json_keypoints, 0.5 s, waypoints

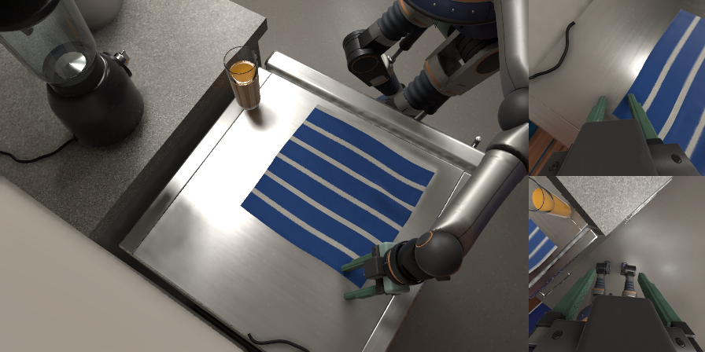R 410 15 257, 0 0 -100, 0 -100 0, 80. L 437 679 15, 50 -10 -86, -16 -99 2, 40. Camera 550 845 941, 0 -41 -91, -98 19 -9
{"right": {"points": [409.7, 14.8, 376.8, 409.8, 65.0, 256.9, 409.8, -35.0, 256.8]}, "left": {"points": [377.1, 690.5, 118.6, 432.2, 649.4, 15.8, 441.8, 708.8, 14.8]}}

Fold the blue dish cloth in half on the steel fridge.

{"right": {"points": [410.4, 15.8, 376.3, 410.4, 65.8, 256.3, 410.4, -34.2, 256.3]}, "left": {"points": [378.1, 690.1, 119.0, 432.2, 649.3, 15.5, 441.8, 708.6, 14.6]}}
